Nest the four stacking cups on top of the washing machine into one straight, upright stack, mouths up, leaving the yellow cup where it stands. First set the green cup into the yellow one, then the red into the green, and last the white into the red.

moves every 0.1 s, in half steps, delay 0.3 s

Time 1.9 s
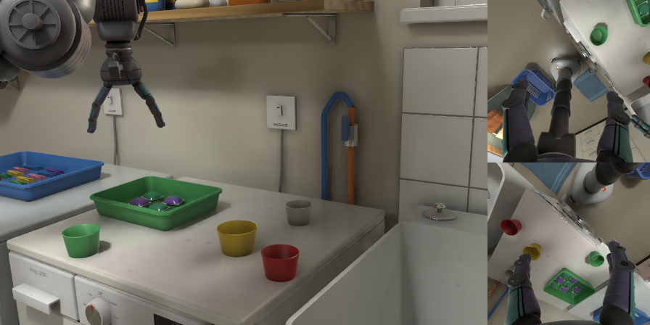C514 R455529441500600500401500484083t500450596i508549597m492549597e458440410 L394511460500600500599500517083t500550596i508451597m492451597e348467428

hold
R500502500 L500502500
R500512500e500512500 L500512500e500512500
R500524500e500526497 L500524500e500526500
R500534500e500536497 L499534498e500536500
R500544500e500542503 L499544498e498542501
R499552498e500546510 L500552500e500546503
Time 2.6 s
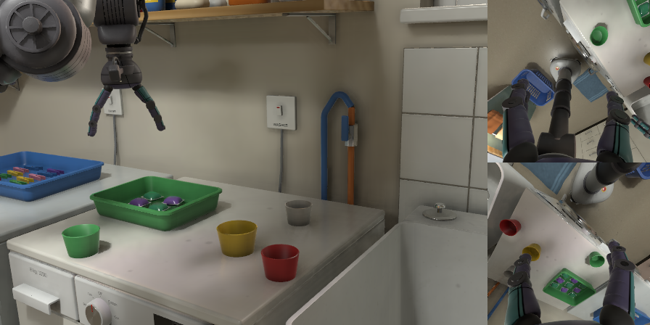C514 R455531441500600500401500484083t500450596i508549597m492549597e458441411 L394514460500600500599500517083t500550596i508451597m492451597e348468428

R499550498e499544508 L500550500e500544503
R500544500e500542503 L500544500e500542500
R502540499e500542500 L500540500e500542500
R502536499e500540497 L502536499e500540500
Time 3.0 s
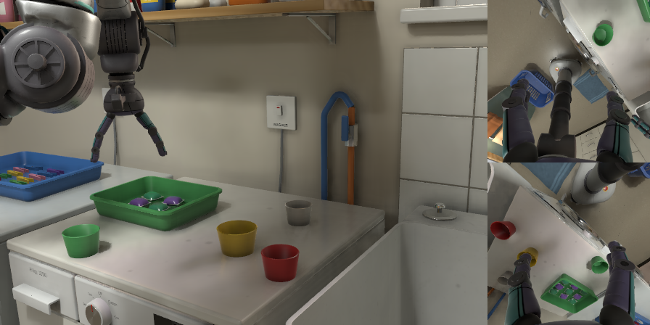C514 R455541441500600500401500483083t500450596i508549597m492549597e458450412 L394524460500600500599500517083t500550596i508451597m492451597e348477428

R500538500e499540498 L502538499e500538500
R500540500e500542500 L500540500e500540500
R499542498e500542500 L500540500e500542500
R499540498e500542500 L500540500e500542500
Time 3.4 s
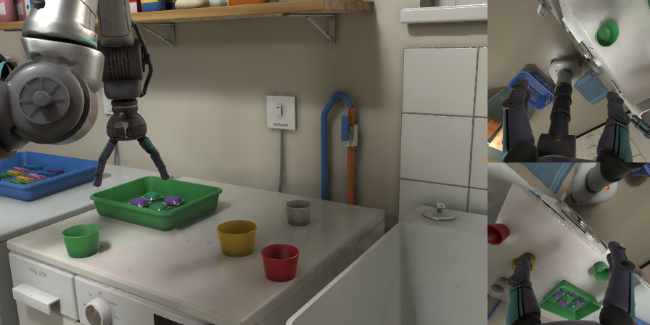C514 R455550441500600500401500484083t500450596i508549597m492549597e458459412 L394533460500600500599500517083t500550596i508451597m492451597e348486428

R500538500e500540497 L499538498e500540500
R500540500e500540500 L499540498e500540500
R500540500e500540500 L500540500e500540500
R500540500e500540500 L500540500e500540500
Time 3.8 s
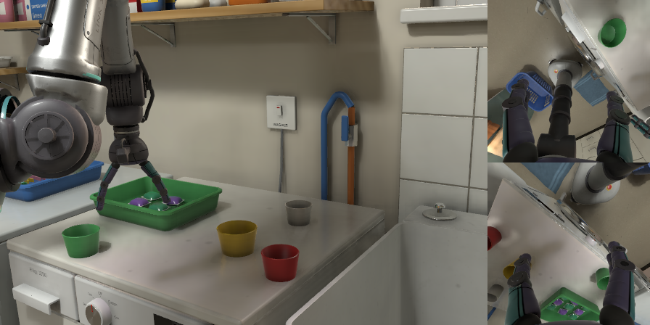C514 R455559441500600500401500483083t500450596i508549597m492549597e458468412 L394542460500600500599500517083t500550596i508451597m492451597e348495428

R500540500e500540500 L500540500e500540500
R500534500e501538494 L500534500e502538499
R500524500e501534484 L500524500e500532497
Le500518497
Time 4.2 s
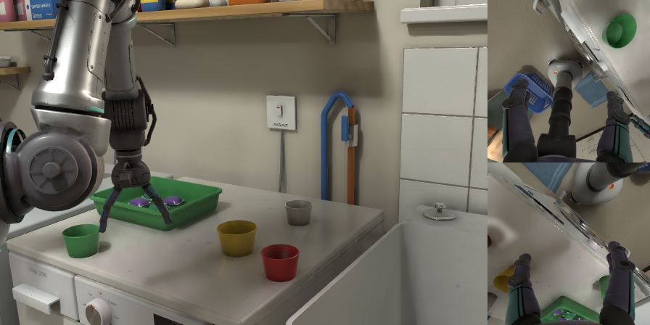C514 R455567441500600500401500484083t500450596i508549597m492549597e458477412 L394550460500600500599500517083t500550596i508451597m492451597e348504428

R499502498 L500502497
hold
hold
hold
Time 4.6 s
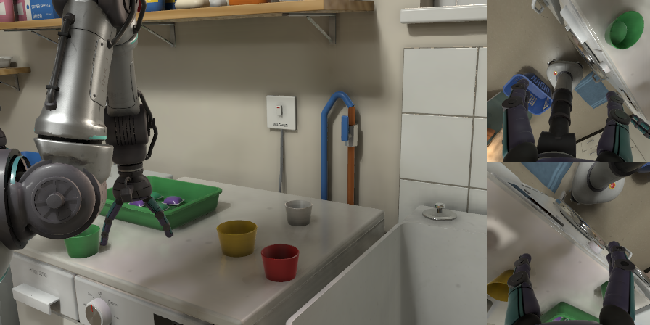C514 R455572441500600500401500484083t500450596i508549597m492549597e458484410 L394555460500600500599500517083t500550596i508451597m492451597e349511428

R489500515
R474502533t500502501i500499501m500499501
R456502553t500510503i500493502m500493502
R442504567t500502500i500498500m500498500
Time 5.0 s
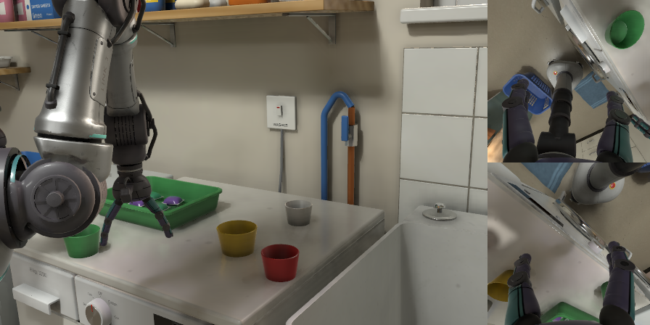C514 R455573442500600500401500484083t500450596i508549597m492549597e458484410 L394555460500600500599500517083t500550596i508451597m492451597e349510428

R435506575t500508502i500493502m500493502
R435506578t500515502i500488502m500488502
R435506578t500499499i500501499m500501499
R433508579t500503500i500497500m500497500 L500500500
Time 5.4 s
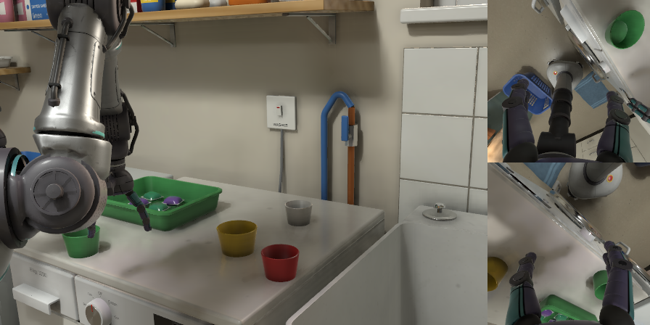C514 R444573454500600500401500483078t500455598i508545598m492545598e452486418 L394555460500600500599500517083t500550596i508451597m492451597e348511428

R433512579t500489496i500508497m500508497
R438514575t500492498
R449516563t500493498
R462516546
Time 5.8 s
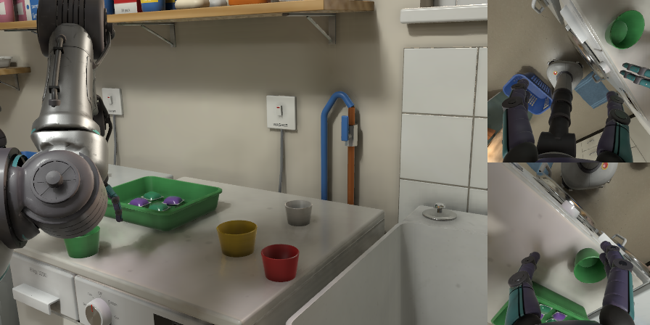C514 R430575471500600499401500484070t500460598i508541599m492541599e443494430 L394555460500600500599500517083t500550596i508451597m492451597e349511428

R478512525
R493508507
hold
R501502502
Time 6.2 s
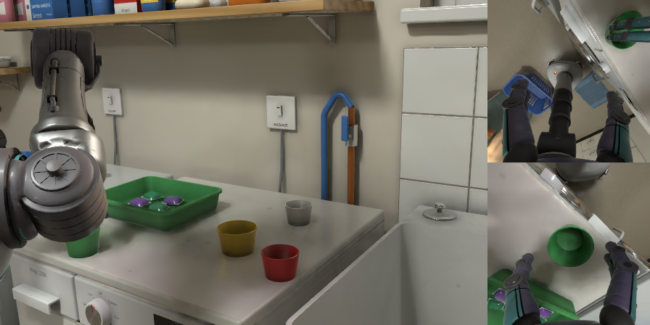C514 R419579483500600499401500483082t500453596i508546597m492546597e436505439 L394555460500600500599500517083t500550596i508451597m492451597e349511428

R501500502
hold
hold
R499510498t500502500i500498500m500498500
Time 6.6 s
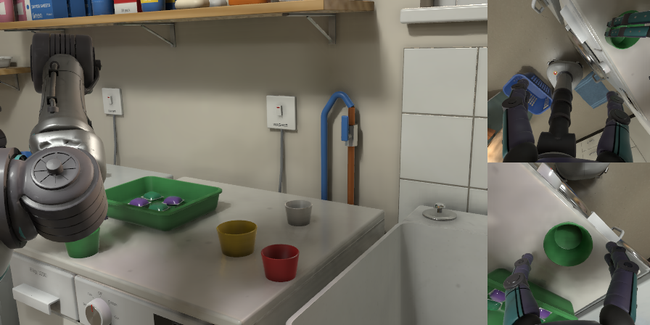C514 R419580484500600500401500483082t500453596i508546597m492546597e435507440 L394555460500600500599500517083t500550596i508451597m492451597e349511428

R499522498t500505500i500495500m500495500
R500526500t500505500i500495500m500495500
R500524500t500504500i500495500m500495500
R500518500t500503500i500495500m500495500
R500510500t500503500i500495500m500495500
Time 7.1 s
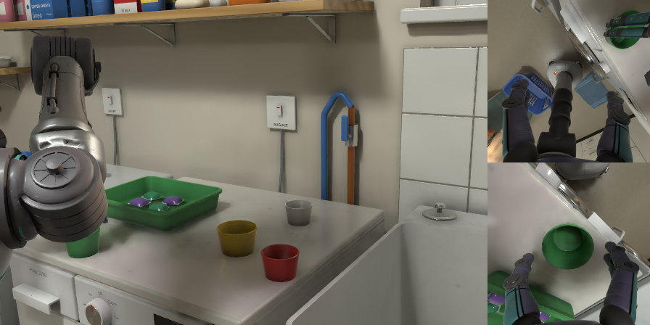C514 R419582484500600500401500483078t500455596i508544597m492544597e435508441 L394555460500600500599500517083t500550596i508451597m492451597e349511428

Ri500495500m500495500
Rt500503500i500495500m500495500
Rt500503500i500495500m500495500
Rt500503500i500495500m500495500
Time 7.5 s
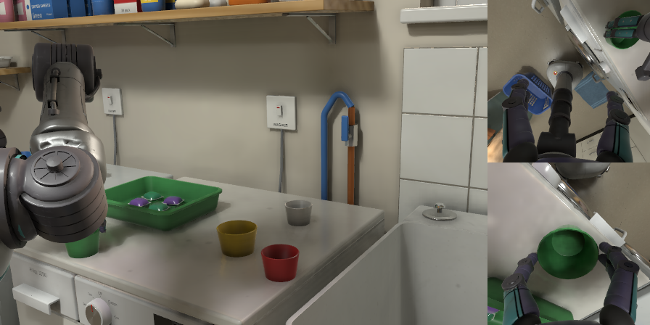C514 R419586484500600500401500483068t500459596i508538597m492538597e435510442 L394555460500600500599500517083t500550596i508451597m492451597e349511428

R502500499t500499500i500499500m500499500
Rt500504500i500497500m500497500
Rt500509501i500495501m500494501
hold
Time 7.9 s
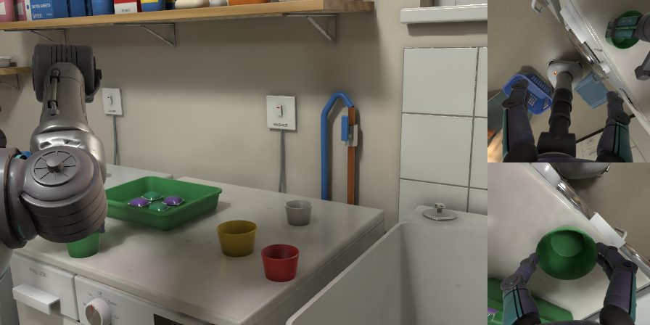C514 R419586484500600500401500483062t500461596i508534597m492534597e435510442 L394555460500600500599500517083t500550596i508451597m492451597e349511428

Rt500510500i500493500m500493500
Rt500509500i500492500m500492500
R500498500
R504488499
R513476498
R537466496
R561458496
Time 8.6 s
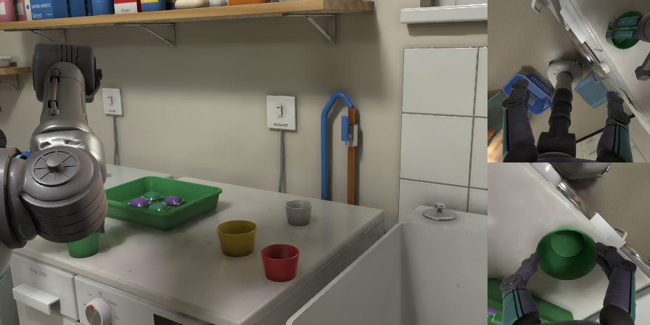C514 R419586484500600500401500483060t500462596i508533597m492534597e435510442 L394555460500600500599500517083t500550596i508451597m492451597e349511428

R583460493
R597466493e555470481
R602472492
R605478492
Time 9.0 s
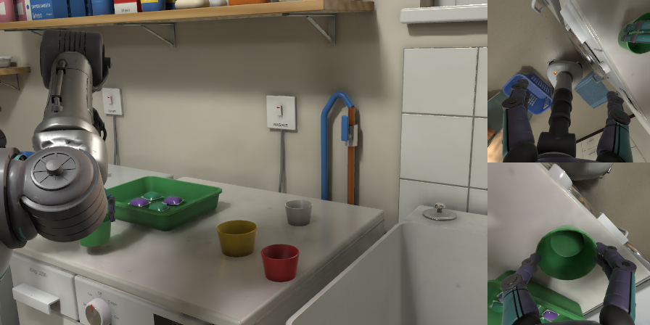C514 R427579484500600500401500484060t500462596i508533597m492534597e440505440 L394555460500600500599500517083t500550596i508451597m492451597e349511428

R606482491
R606484491
R606488491
R607492493
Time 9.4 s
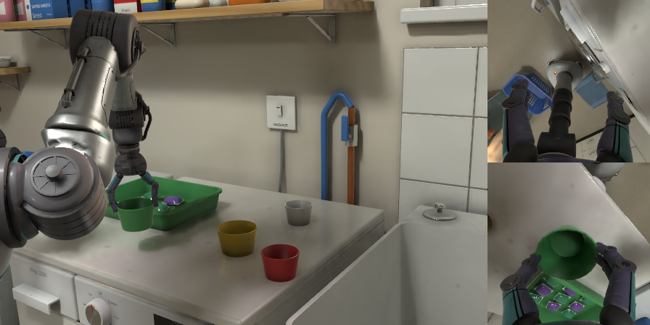C514 R446573482500600500401500483060t500462596i508533597m492534597e454500436 L394555460500600500599500517083t500550596i508451597m492451597e348511428

R606494494
R603498494
R586504493
R563508495
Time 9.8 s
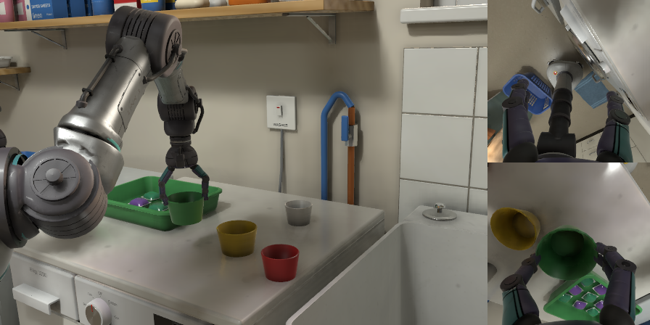C514 R472570481500600500401499483060t500462596i508533597m492534597e468501432 L394555460500600500599500517083t500550596i508451597m492451597e348511428

R535508497
R514506500
hold
hold
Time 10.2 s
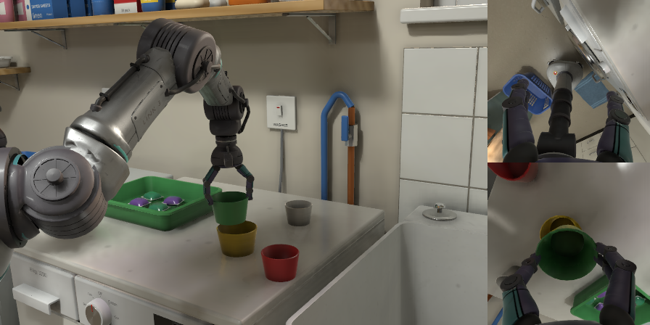C514 R491571480500600500401500483060t500462596i508533597m492534597e477506431 L394555460500600500599500517083t500550596i508451597m492451597e348511428

hold
hold
R496506498
R494514499
R497530500
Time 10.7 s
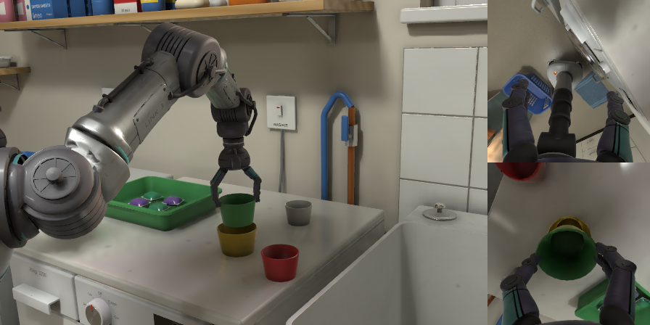C514 R493572480500600500401500483060t500462596i508533597m492534597e478507431 L394555460500600500599500517083t500550596i508451597m492451597e349511428

R499542498
R499538498
R500526500
R500514500
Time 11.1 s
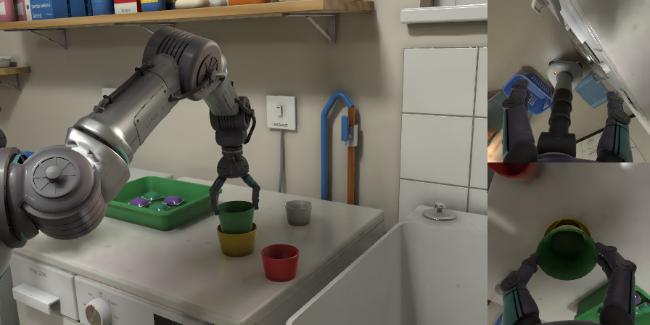C514 R492577480500600500401500483060t500462596i508533597m492534597e478508432 L394555460500600500599500517083t500550596i508451597m492451597e349510428

hold
hold
hold
R500502500t500505501i500497500m500497500
